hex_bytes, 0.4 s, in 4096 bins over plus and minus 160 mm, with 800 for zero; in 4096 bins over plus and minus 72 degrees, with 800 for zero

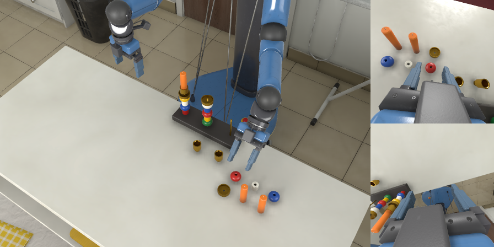R -235 1011 1067, 0 100 0, -74 0 67, 94. L 128 1148 753, -40 71 -58, -82 0 57, 54. Camera 1217, -3 78 62, 100 4 0

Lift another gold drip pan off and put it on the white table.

8007FF8008008008000008137FB7E28008008006C1
